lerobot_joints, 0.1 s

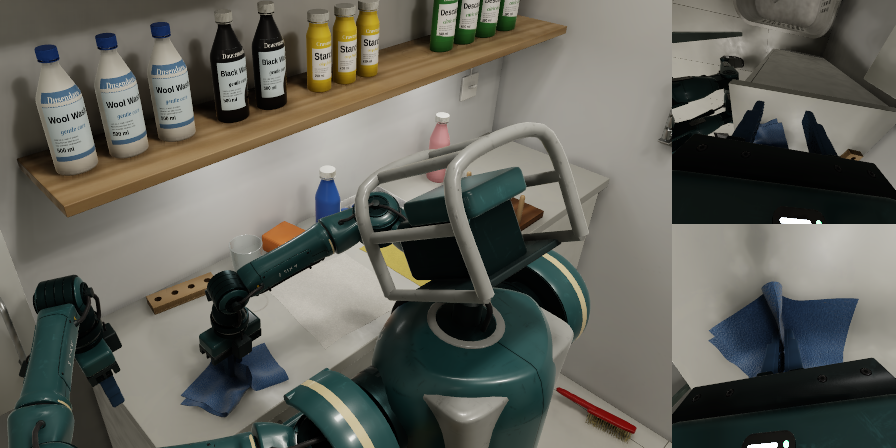R joints 98 -12 -109 69 -80 73 -106, 452 132 23, 10 1 -100, 8 -100 0, 4. L joints 107 66 -100 94 -77 92 -64, 460 359 133, 0 -12 -99, 100 -3 0, 54. Torso joints 375. Base. Camera -303 515 916, 63 -54 -56, -65 -76 0
{"right_j1.pos": 97.9, "right_j2.pos": -11.7, "right_j3.pos": -108.6, "right_j4.pos": 68.5, "right_j5.pos": -80.4, "right_j6.pos": 72.8, "right_j7.pos": -106.0, "right_grip.pos": 4, "left_j1.pos": 107.2, "left_j2.pos": 66.2, "left_j3.pos": -100.0, "left_j4.pos": 94.2, "left_j5.pos": -76.6, "left_j6.pos": 92.3, "left_j7.pos": -63.6, "left_grip.pos": 49, "t1.pos": 375.4, "forward.pos": 0.0, "left.pos": 0.0, "turn_left.pos": 0.0}

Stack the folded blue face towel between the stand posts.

{"right_j1.pos": 100.4, "right_j2.pos": -11.3, "right_j3.pos": -108.3, "right_j4.pos": 71.3, "right_j5.pos": -81.4, "right_j6.pos": 72.8, "right_j7.pos": -103.6, "right_grip.pos": 0, "left_j1.pos": 107.2, "left_j2.pos": 66.2, "left_j3.pos": -100.0, "left_j4.pos": 94.2, "left_j5.pos": -76.6, "left_j6.pos": 92.3, "left_j7.pos": -63.6, "left_grip.pos": 49, "t1.pos": 375.4, "forward.pos": 0.1, "left.pos": -0.2, "turn_left.pos": 0.0}
